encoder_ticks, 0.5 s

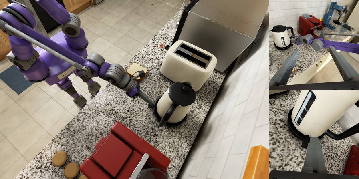R joints -16 29 109 -2 33 151, 703 25 95, 75 20 -63, 53 -75 39, 0. L joints 44 -29 58 69 89 102, 303 157 454, 61 -66 -43, -62 -74 26, 80. Torso joints 307. Camera 788 -270 742, -26 41 -87, 81 59 3
1870,2380,3287,2021,2421,3763,0,2544,1714,2711,2832,3060,3207,80,307

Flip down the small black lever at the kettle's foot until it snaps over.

1870,2399,3314,2021,2425,3763,0,2543,1714,2711,2832,3060,3207,80,307
